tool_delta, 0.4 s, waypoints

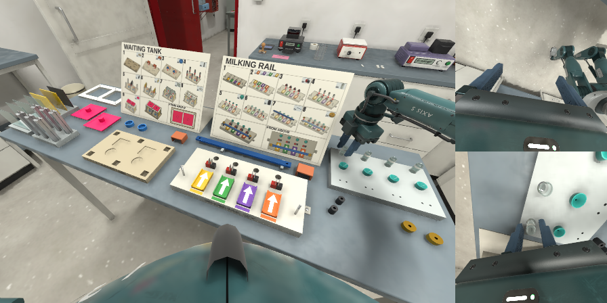R 405 426 434, 0 100 0, 15 0 -99, 32. L -472 267 106, 0 100 0, 98 0 -19, 110. Base. Head 0 45. Camera 473, 0 71 70, 100 0 0

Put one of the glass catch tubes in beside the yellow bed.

R500500500500500500483 L501501500500500501500 B500500500
